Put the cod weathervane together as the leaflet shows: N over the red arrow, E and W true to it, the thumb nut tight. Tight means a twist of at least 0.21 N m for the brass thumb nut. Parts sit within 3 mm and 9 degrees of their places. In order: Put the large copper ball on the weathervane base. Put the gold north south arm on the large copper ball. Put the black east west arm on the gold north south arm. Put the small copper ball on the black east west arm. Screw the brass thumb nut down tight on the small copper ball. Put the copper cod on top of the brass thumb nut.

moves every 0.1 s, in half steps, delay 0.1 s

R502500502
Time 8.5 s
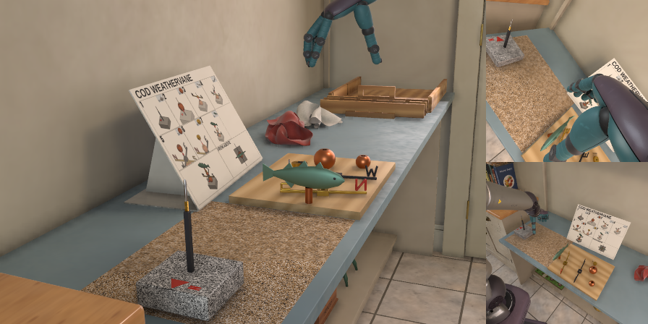C516 R543529518500600500400500500096t515488623i521606624m504606625r487607622l472604602e646433511

B505502500
B517507500
R498500500 B532513500
B544518500
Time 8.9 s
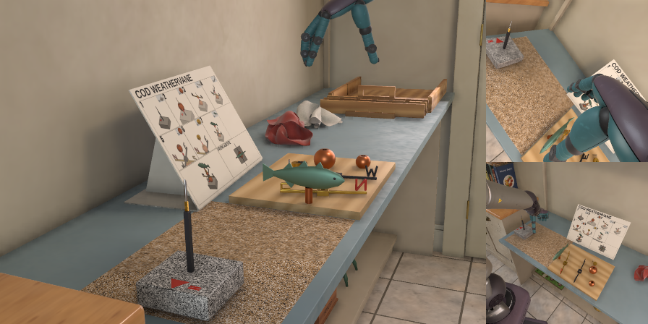C516 R541529517499600500400499500096t515488623i521606624m504606625r487607622l472604602e644433510

B548519500
B544517500
B532512500
B515506500
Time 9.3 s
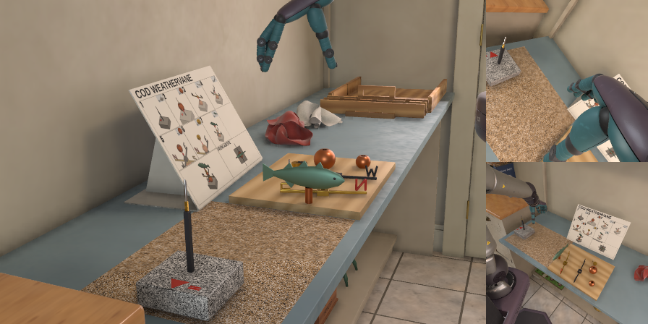C516 R520530508500600500400500500096t515488623i521606624m504606625r487607622l472604602e626433503

hold
hold
hold
hold
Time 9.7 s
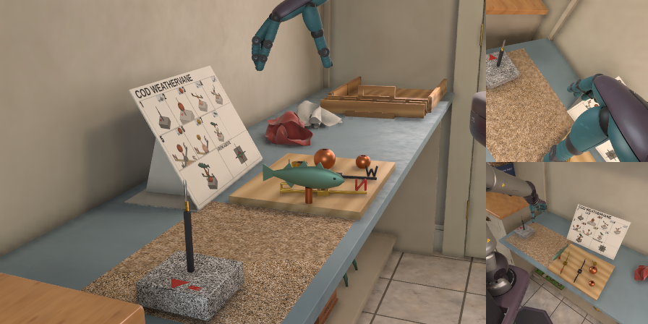C516 R520529508500600500400500500096t515488623i521606624m504606625r487607622l472604602e623433501

hold
hold
hold
hold
Ri499500500m500495500r500499500
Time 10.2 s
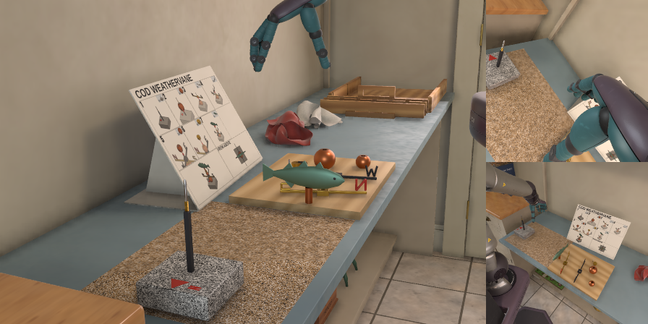C516 R519529508500600500400500500096t515488623i521606624m504606625r487607622l472604602e622433501

Ri497500500m500471496r500482501l500495503
Ri495500500m501446477r501452490l503467506
Ri495500500m502446460r502437461l507440489
Rm502467455r502454449l507441460
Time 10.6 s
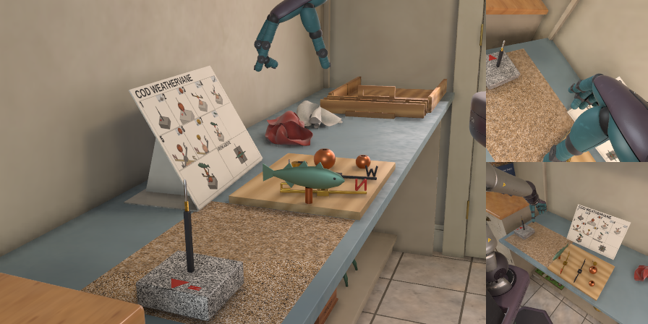C516 R519529508500600500400500500082t515488623i517605624m505565614r488573619l474585609e622433501

Rm501489470r502480458l502468454
Rm500499488r501497482l501493468
Rm500499496l501501491
Rr500500495l501501496
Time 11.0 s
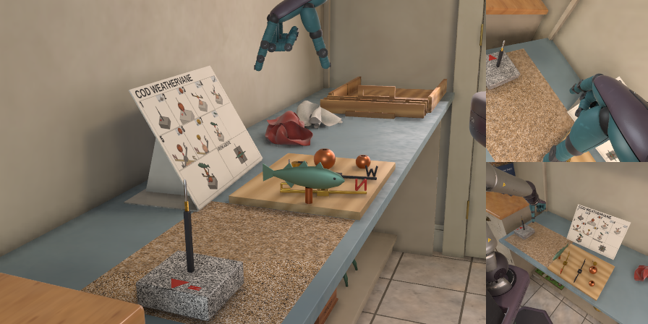C516 R519529508500600500400500500072t515488623i515605624m506544576r490540570l478539563e622433501

hold
Rr500500498l500500498
Rr500500499l500500499
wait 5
R496506530t500511502i500484502
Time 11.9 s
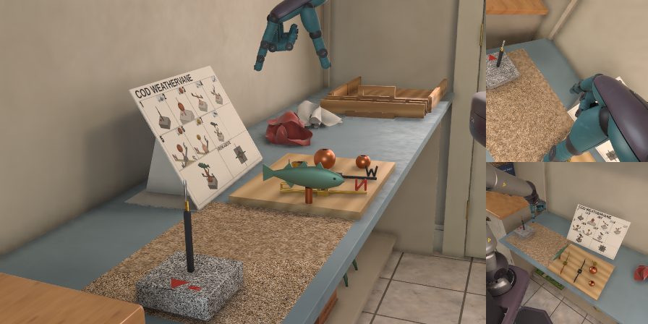C516 R519529508500600500400500500072t515488623i515605624m506543575r490540566l479539560e622433501

R492514563
R485524605498500500500t500512501i500490501
R483532633494500500500t500509500i500496500
R482538656488500501500t500508501i500491501m500500499r500501499l500500499
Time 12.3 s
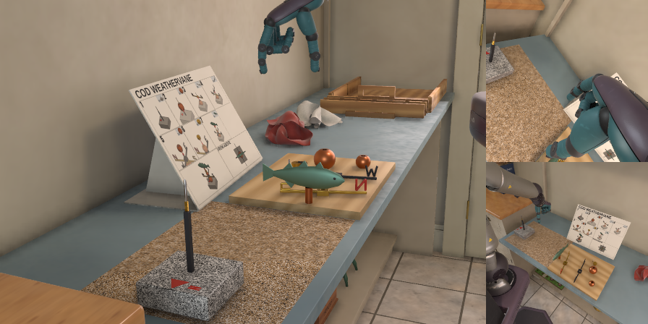C516 R517532518500600500400500500053t515500625i515591626m506543575r490540566l479539560e619433503

R483544667480500501500t500502500i500498500m500501500r500501500l501500500
R487544675472500502500t500508500i500491500m500500499r500500499l500500499
R492546679466500502500t501522498i502480498m500500497r500500497l500500498
R502548678462500500500t500500499i500499500m500499500r500500501l500499500
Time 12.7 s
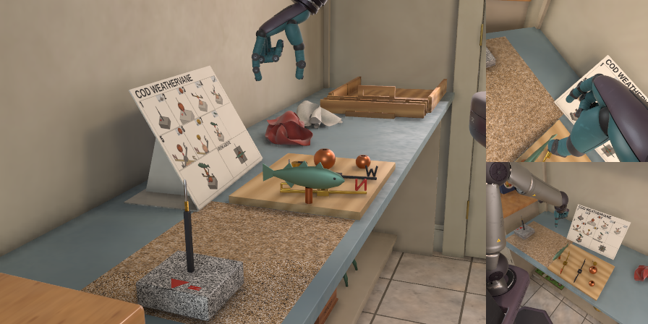C516 R514539543500599489400500500041t515508625i515584626m506544574r490540565l479539559e607436517

R514554675460500501500t500493499i500510499m500500501r500500501l500500501e456576657
R531562670460500501500
R549568665462500502500
R566572656464502502500
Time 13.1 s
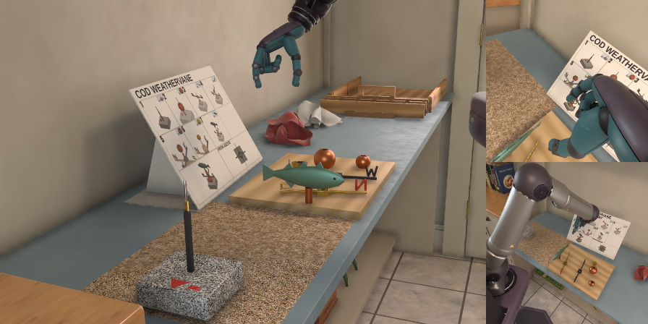C516 R516547570500594467400500500045t515506624i516588625m506543574r490540566l478539559e599447541

R580574647468502502500
R589574640476500500500
R595574634484500499500
R597572628
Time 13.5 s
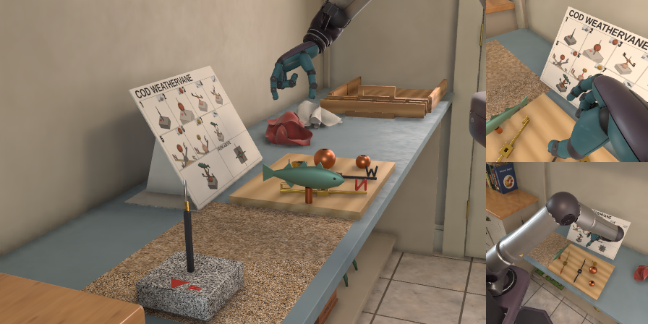C516 R528559594500588452400500500047t515505624i516589625m506544574r490540566l478539560e599463562

R592572618
R583572605
R570572588
R552570563
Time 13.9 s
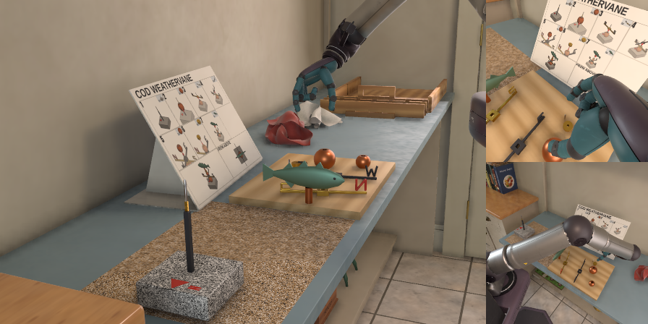C516 R542570613500586449400500500047t515505624i516589625m506544574r490540566l478539560e603479574

R535564542
R519544521
hold
hold
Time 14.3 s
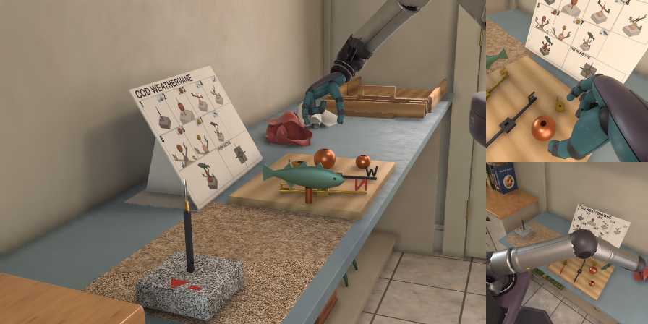C516 R548580620500586449400500500047t515505624i516589625m506544574r490540566l478539560e604490580

hold
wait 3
R502496496
hold
hold
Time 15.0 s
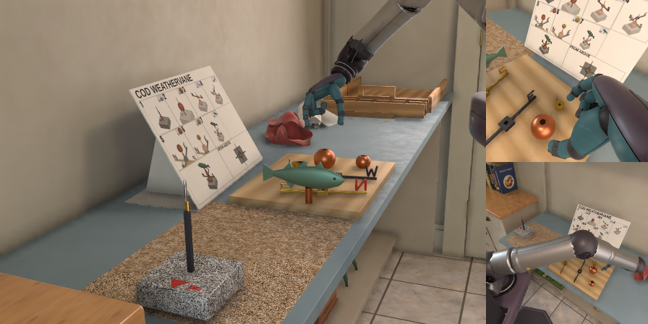C516 R548580620500586450400500500047t515505624i516589625m506544574r490540566l478539560e605491580

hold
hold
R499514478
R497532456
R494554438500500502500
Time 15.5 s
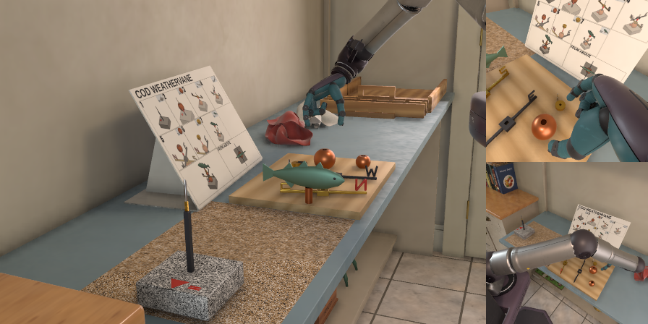C516 R548581618500586450400500500047t515505624i516589625m506544574r490540566l478539560e605490580

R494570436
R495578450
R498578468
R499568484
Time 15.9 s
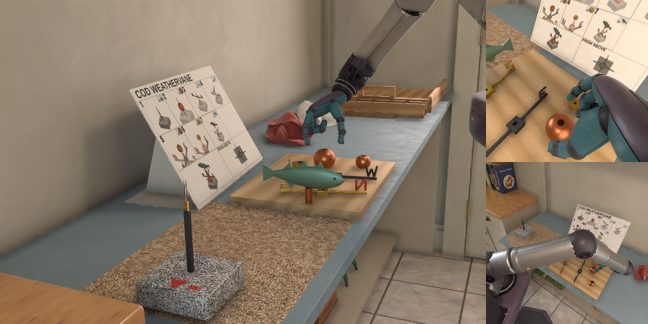C516 R547592610499586450400499500047t515505624i516589625m506544574r490540566l478539560e605490580

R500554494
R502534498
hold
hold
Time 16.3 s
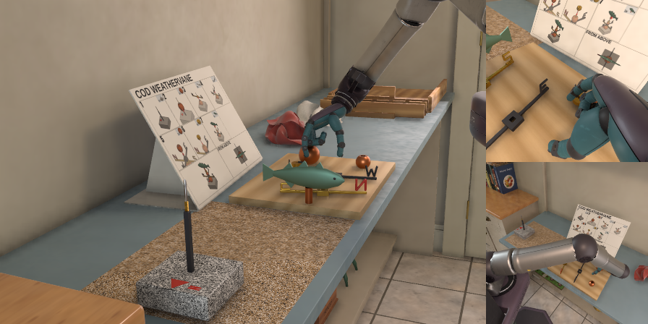C516 R546598609498587451400498500047t515505624i516589625m506544574r490539565l478539559e604495582

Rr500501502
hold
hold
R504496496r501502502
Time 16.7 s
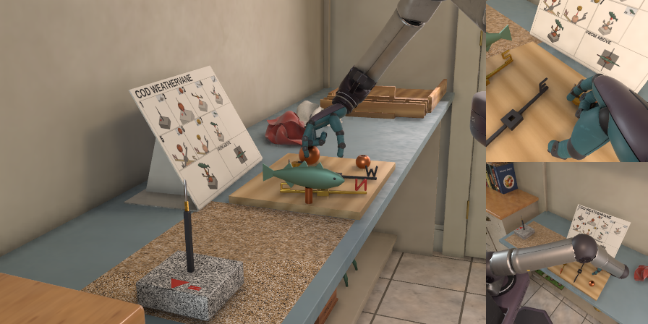C516 R546598609497588452400497500047t515505624i516589625m506544574r489539566l478539560e605495582

R502470496
R502436498
R498406504496502496500e496440476
R496402528498508498500r500499499e495452480
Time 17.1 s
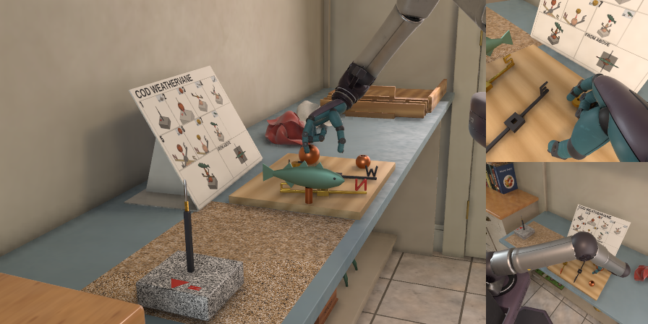C516 R546594609499587450400499500047t515505624i516589625m506544574r490541567l478539560e605492581

R490418557500514500500
R483448583500520500500
R480470594500524500500
R482486587500522500500
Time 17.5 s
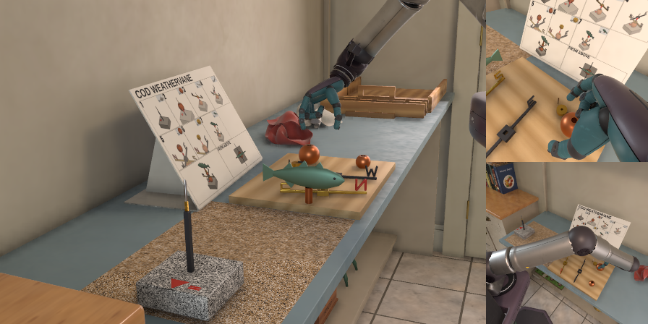C516 R544581618495587451400499508047t515504624i516589625m506544574r490540566l478539560e604487579

R483488573500518500500
R489492547
hold
R498498506
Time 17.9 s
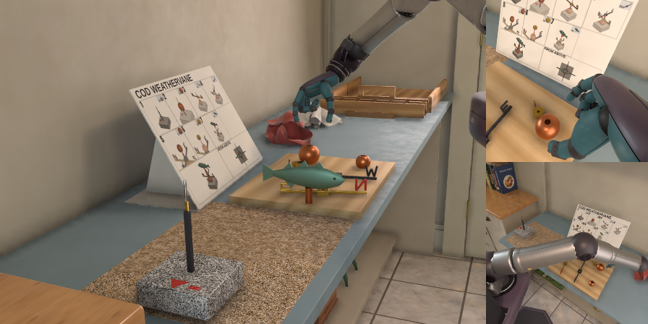C516 R541580629491587451401500517047t515504624i516589625m506544574r490540566l478539560e603495581

hold
hold
hold
R495514480
R490532463
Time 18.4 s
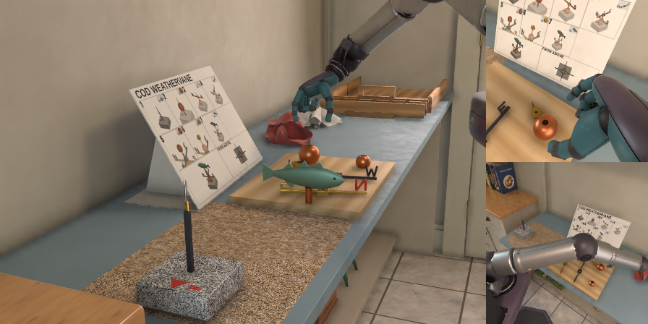C516 R541580630491587451402500518047t515505624i516589625m506544574r490540566l478539560e603496582

R484556447
R482570445
R487578457
R492578472
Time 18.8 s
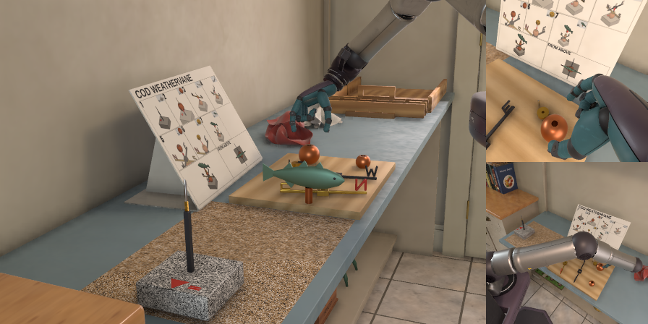C516 R539587624491587451402500518047t515504624i516589625m506544574r490540566l478539560e602495581

R499568486
R502554494
R502534498
hold
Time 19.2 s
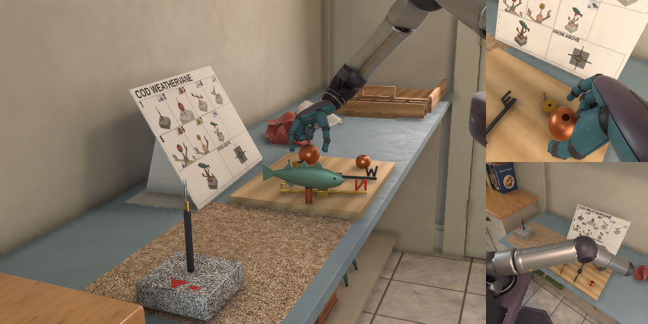C516 R538599620491587451402500518047t515505624i516589625m506544574r490540566l478539560e601501583

hold
hold
hold
R502500500t500513500i500486500
R504502500498500500500
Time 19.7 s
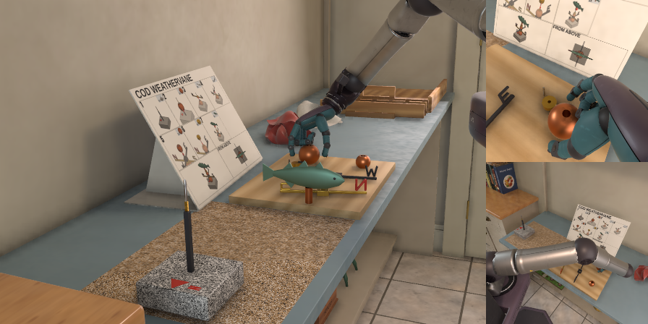C516 R538601620491587451402500518047t515505624i516589625m506544574r490540566l478539560e601502583

Rt500512500i500487500
Rt500497500i499500500
Rt500505500i500494500m500500499r500500499l501500499
Rt500513498i501486498m500500497r500500497l501500497
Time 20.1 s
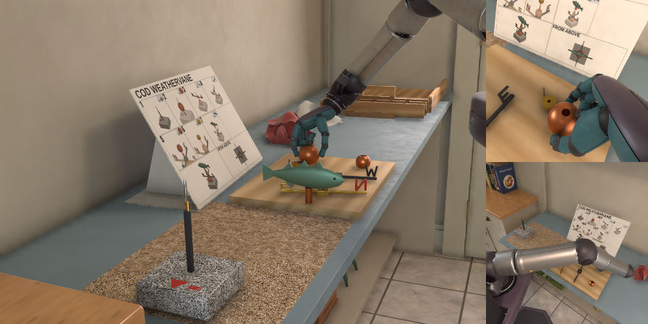C516 R538601621491586450402500518034t516512624i515579625m506544574r490540566l478539560e601503583

Rt501520497i502480496
R502496498m500500497r500500497
R500478498t501521497i502478496m500500497r500500497l500500498
R498454494i502479496m500500497l500500498
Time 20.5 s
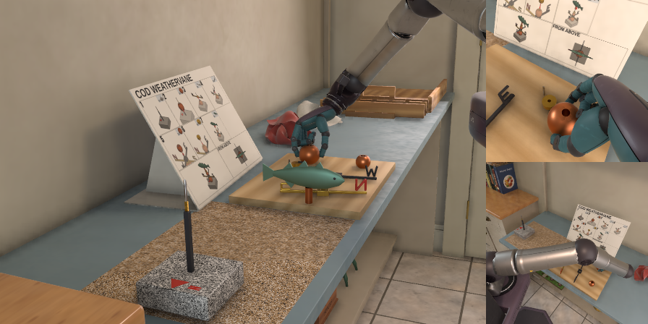C516 R538601621491586450402500518031t516514624i515577625m506544571r490540563l479539557e601503583

R490422477m500500497r500500497l501501498
R483400453m500500497r500500497l501501498
R469396420
R457404391m500500497r500501497l500500498
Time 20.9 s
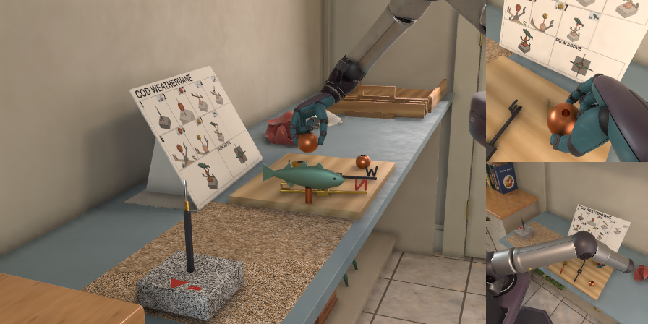C516 R537590617491586450402500518031t516514624i515576625m506544567r491540560l479540554e602494581

R443424367e484388437
R436440354m500501497l499500498
R436452348
R440456350r499501499l500501499
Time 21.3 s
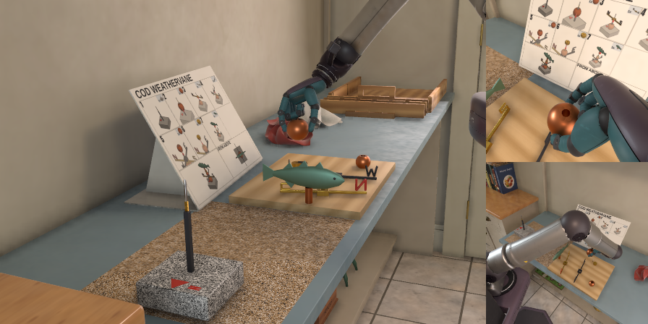C516 R527578597491586451402500518032t516514624i515576625m506544564r491541557l479540552e600476572

R444456347
R444456345
R444458341r500501499
R444460343
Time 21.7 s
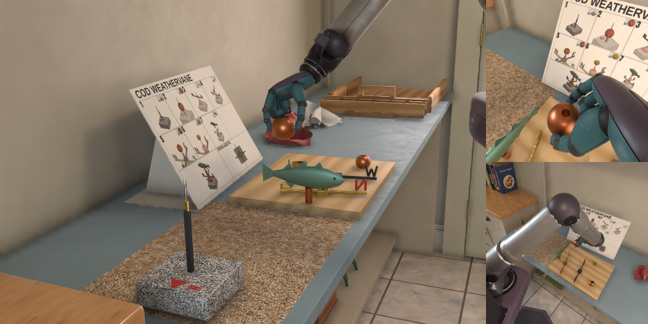C516 R518571573491586450402500518032t516514624i515576625m506545563r490542557l478541551e598465562

R442460343
R440460346
R440460346
R442460343
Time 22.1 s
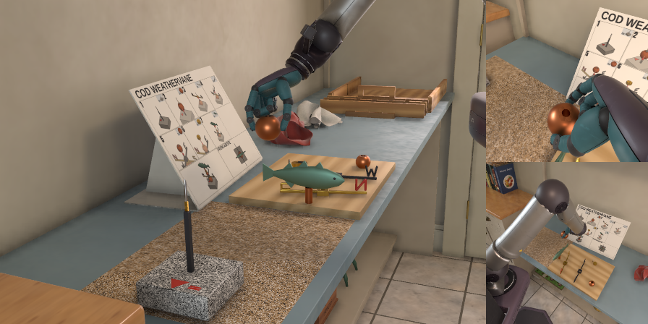C516 R508565548491586450402500518032t516514624i515576625m506545563r490542556l478541551e595457553

R444460341
R442460341
R442460341
R440462344
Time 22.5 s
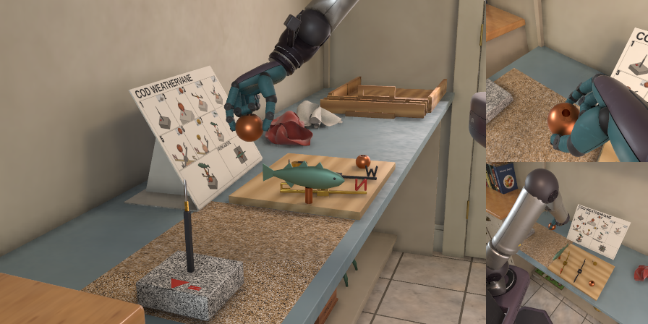C516 R498559523491586450402500518032t516514624i515576625m506545563r490542556l478541551e591452544

R438464344
R438466344
R438472346
R442480351
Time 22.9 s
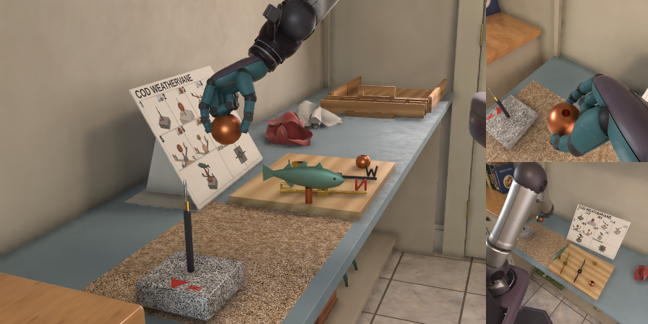C516 R488554498491586450402500517032t516514624i515576625m506545563r490542556l478541551e584450533

R449488367
R456496385
R466500408
R471500428
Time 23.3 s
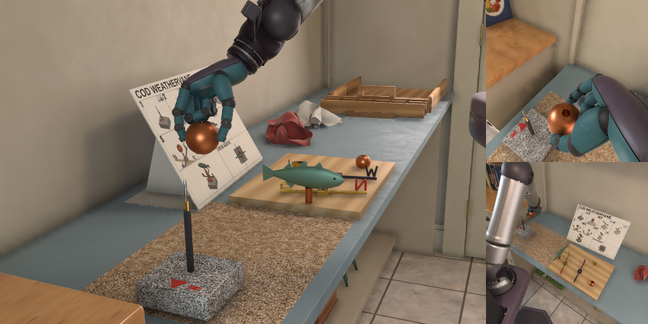C516 R479553477491586450402500517032t516514624i515576625m506545563r490542556l478541551e576450519

R483500453
hold
hold
hold
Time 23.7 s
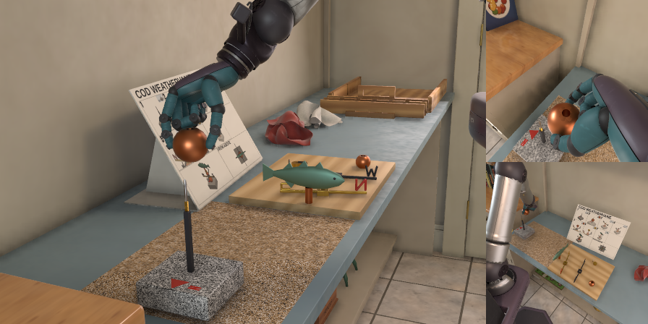C516 R476553469491586450402500517032t516514624i515576625m506545563r490542556l478541551e572451511

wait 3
R502498504
hold
hold
R504500504
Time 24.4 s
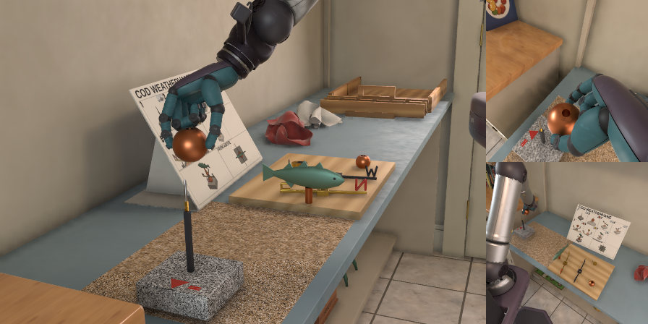C516 R476553470491586450402500518032t516514624i515576625m506545563r490542556l478541551e572451511

hold
hold
R502498502
R499500490
R496504468
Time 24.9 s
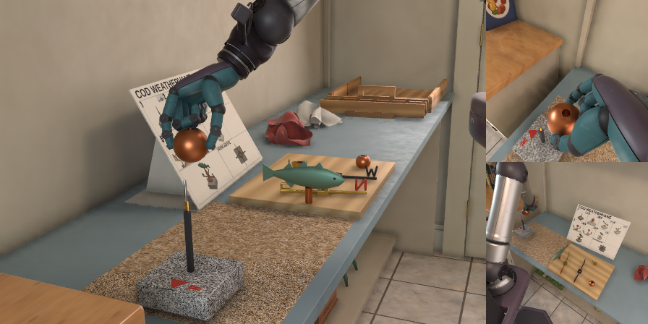C516 R476553470491586450402500518032t516514624i515576625m506545563r490542556l478541551e572451512

R495508450
R494510442
R495510448
R498510462
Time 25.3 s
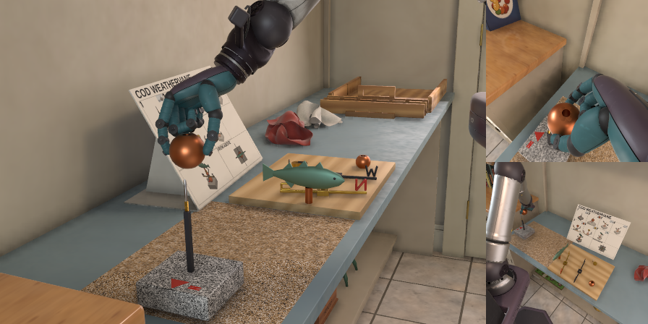C516 R475554464491586450402500517032t516514624i515576625m506545563r490542556l478541551e570452508

R498510476
R501512488500502500500
R504514494
R504518498
